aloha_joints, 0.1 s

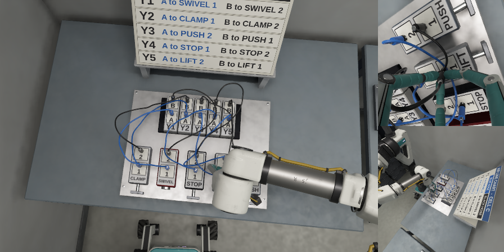R joints 96 53 -108 127 -113 76 139, 421 -166 77, 26 -4 -96, -48 86 -16, 6, tips 0 -9 197, 10 6 199, -7 3 197. Torso joints 382. Base. Camera 310 -67 1083, 24 1 -97, 2 -100 -1
[1.673, 0.918, -1.886, 2.219, -1.965, 1.320, 2.422, 0.04, 0.000, -0.009, 0.197, 0.010, 0.006, 0.199, -0.007, 0.003, 0.197, 0.382, 0.000, 0.000, 0.000]

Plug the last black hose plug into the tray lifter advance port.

[1.679, 0.919, -1.881, 2.223, -1.955, 1.327, 2.420, 0.03, 0.000, 0.003, 0.193, -0.010, -0.007, 0.190, 0.012, -0.006, 0.190, 0.382, 0.000, 0.000, 0.000]
